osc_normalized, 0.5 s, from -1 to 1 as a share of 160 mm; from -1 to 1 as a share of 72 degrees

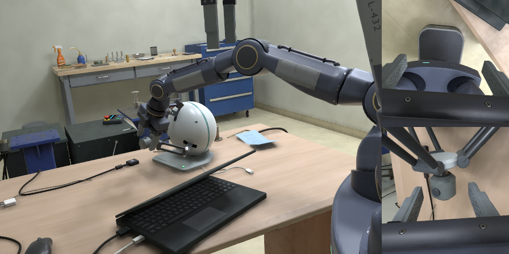R 773 -404 882, 48 -21 -85, -75 40 -53, 65. L 378 -22 1222, 0 0 -100, 0 -100 0, 110. Camera 184 670 1262, 35 -89 -27, -94 -34 -8

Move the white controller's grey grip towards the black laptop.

[0.043, -0.023, -0.082, 0.000, 0.000, 0.000, -0.19, 0.000, 0.000, 0.000, 0.000, 0.000, 0.000, -1.00]
